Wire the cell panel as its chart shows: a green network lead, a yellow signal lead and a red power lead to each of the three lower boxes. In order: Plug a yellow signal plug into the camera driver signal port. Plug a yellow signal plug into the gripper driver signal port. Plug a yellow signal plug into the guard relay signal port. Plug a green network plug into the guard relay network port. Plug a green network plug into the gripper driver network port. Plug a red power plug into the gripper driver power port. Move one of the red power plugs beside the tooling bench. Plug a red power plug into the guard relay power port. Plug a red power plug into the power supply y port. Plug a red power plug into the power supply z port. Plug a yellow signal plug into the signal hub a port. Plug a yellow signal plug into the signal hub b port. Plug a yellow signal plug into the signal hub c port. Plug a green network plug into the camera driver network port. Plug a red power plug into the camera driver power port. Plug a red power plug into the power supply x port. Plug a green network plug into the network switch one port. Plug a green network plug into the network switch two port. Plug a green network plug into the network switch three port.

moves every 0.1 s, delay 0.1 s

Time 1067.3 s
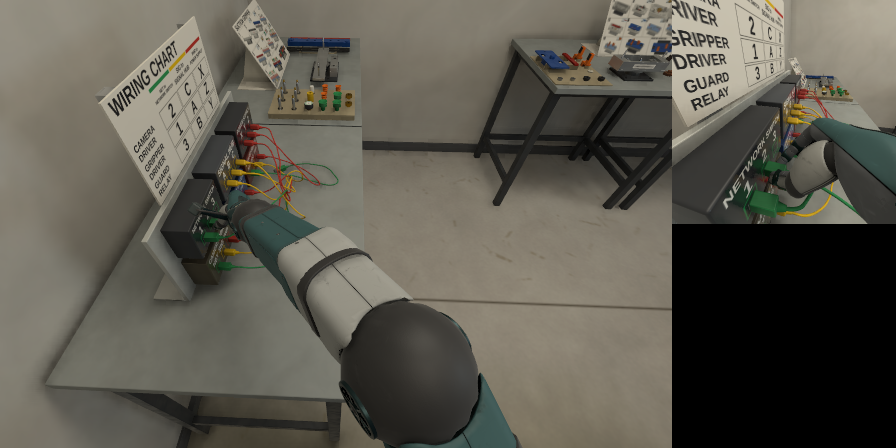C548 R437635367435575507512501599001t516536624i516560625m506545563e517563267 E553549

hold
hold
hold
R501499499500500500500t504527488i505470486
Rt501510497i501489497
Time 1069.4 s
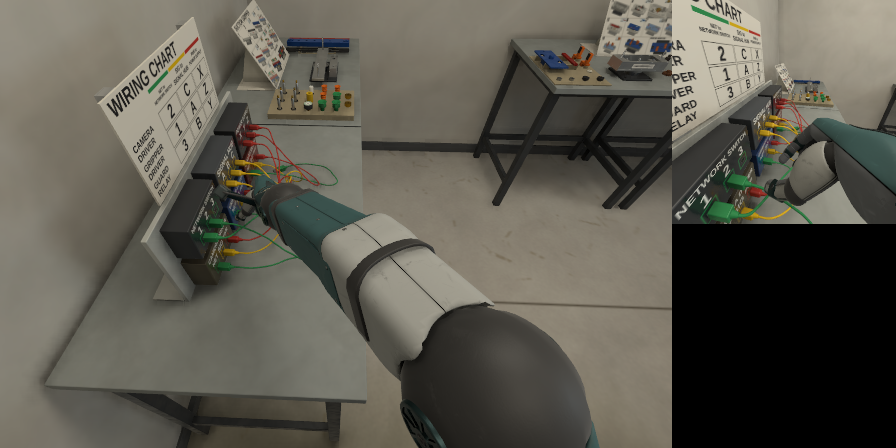C548 R455622368436576513519499598016t515525625i515569625m507544574e527552261 E553549

R544493515500508501500
R545498512500508501500
R546503509500508500500
R547505508500507500500
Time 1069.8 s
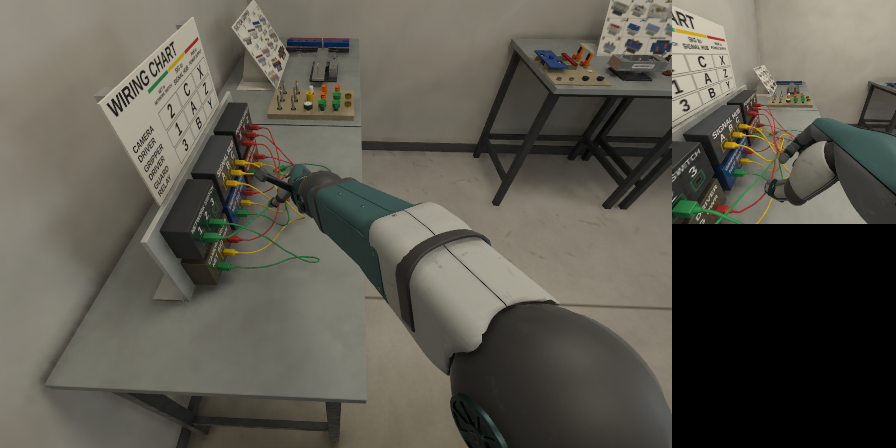C548 R473620374437575520530500595016t515525625i515569625m507544574e533549260 E553549

R548507507500508500500
R547511506500508500500
R545513505500507500500
R541514504500507500500
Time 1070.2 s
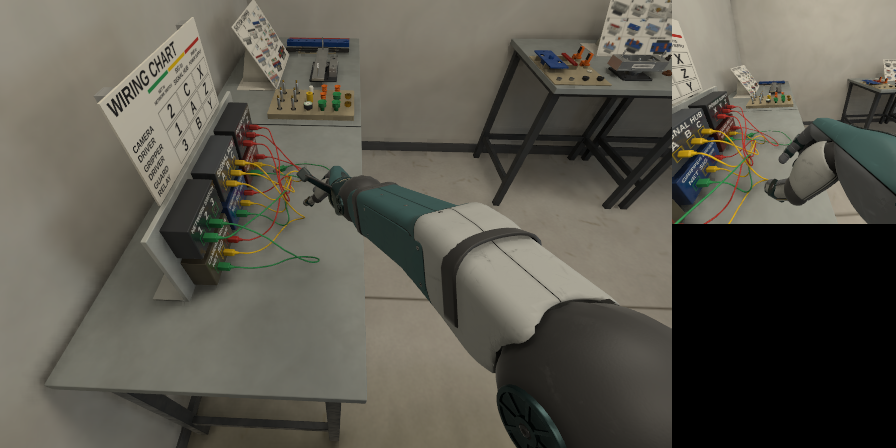C548 R492622377439574527541500591016t515525625i515569625m507544574e539547260 E553549

R536512503500506500500
R528510502500504500500
R520508502500503500500
R511504502
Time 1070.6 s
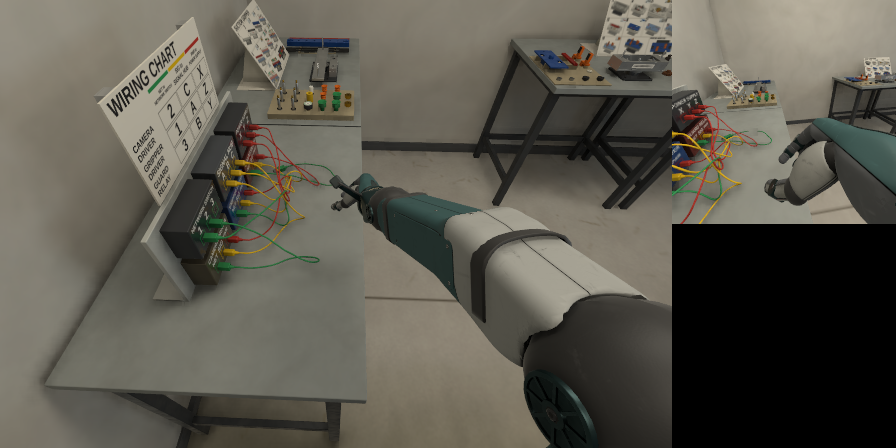C548 R507628378441574532548500588016t515525625i515569625m507544574e543547260 E553549

hold
hold
R501500500
hold
hold
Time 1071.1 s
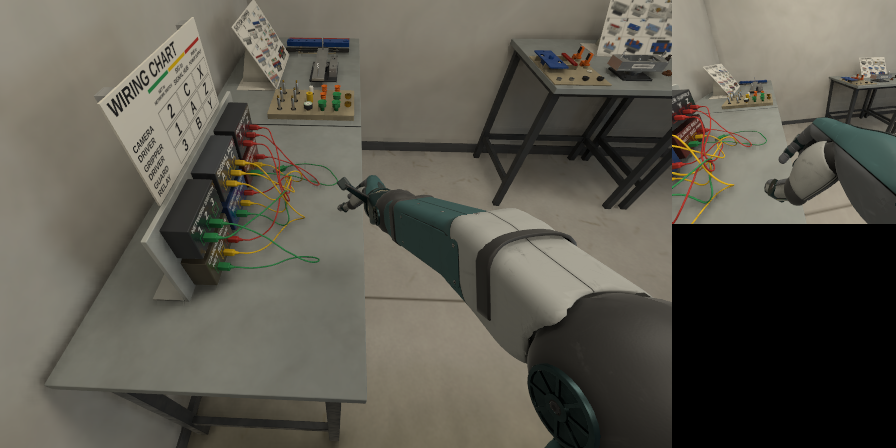C548 R510629379442574533550500587016t515525625i515569625m507544574e544547261 E553549

R501500500500500500500
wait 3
B501500500
B505500502
B511500505
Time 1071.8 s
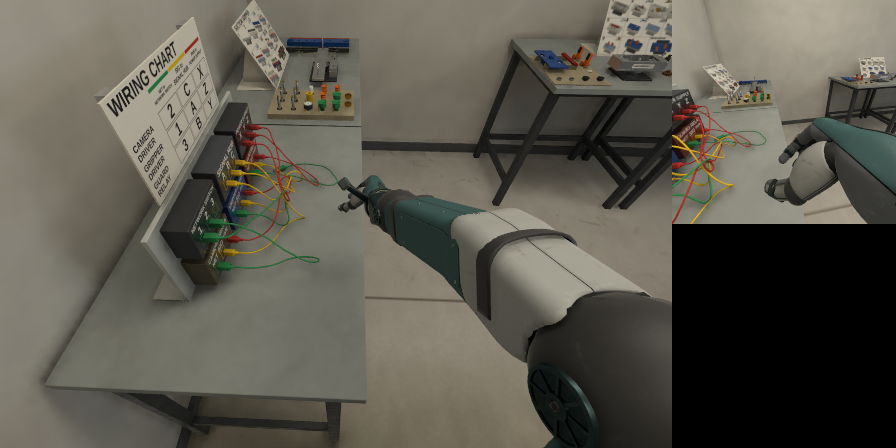C548 R510629379442574533550500587016t515525625i515569625m507544574e544548261 E553549

B517500506
B522500506
B528500508
B533500509
